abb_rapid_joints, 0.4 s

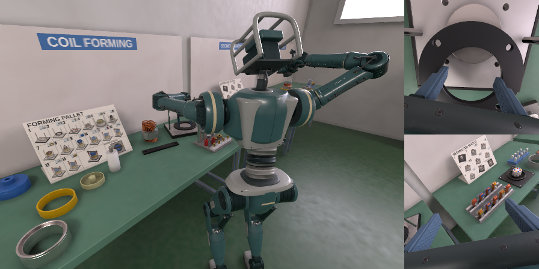R joints 33 137 -4 133 -79 35 48, 403 -320 444, 88 0 -47, 1 -100 0, 110. L joints 88 39 -97 76 -93 77 40, 571 248 77, 9 0 -100, 4 -100 1, 78. Torso joints 364. Base. Camera -675 419 599, 88 -21 -43, -23 -97 2
T_ROB_R: MoveAbsJ [33.3,137.2,-3.7,133.3,-78.7,34.7,48.5], vmax, fine, tool0;
T_ROB_R: g_MoveTo 110.0;
T_ROB_L: MoveAbsJ [87.8,39.4,-96.7,76.1,-92.8,77.4,39.8], vmax, fine, tool0;
T_ROB_L: g_MoveTo 78.1;
Set_torso [364.4];
Set_base [0.0,0.0,0.0];

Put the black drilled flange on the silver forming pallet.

T_ROB_R: MoveAbsJ [33.7,137.1,-3.9,133.4,-78.7,34.8,48.4], vmax, fine, tool0;
T_ROB_L: MoveAbsJ [86.3,31.7,-95.5,58.8,-91.2,77.2,29.9], vmax, fine, tool0;
T_ROB_L: g_MoveTo 110.0;
Set_base [-0.3,0.0,0.0];
